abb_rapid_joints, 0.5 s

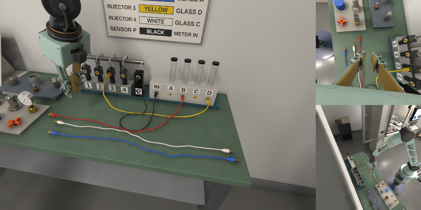R joints 32 31 114 30 41 -131, 659 -266 139, 16 29 -94, 96 -26 8, 26. Torso joints 129. Base. Camera 160 -681 508, 78 11 -61, 16 -99 3
MoveAbsJ [32.3,30.6,113.6,29.8,41.2,-131.2], vmax, fine, tool0;
g_MoveTo 25.7;
Set_torso [129.3];
Set_base [0.0,0.0,0.0];

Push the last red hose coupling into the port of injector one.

MoveAbsJ [26.4,31.2,120.8,33.0,36.8,-143.3], vmax, fine, tool0;
Set_base [0.1,0.0,0.0];
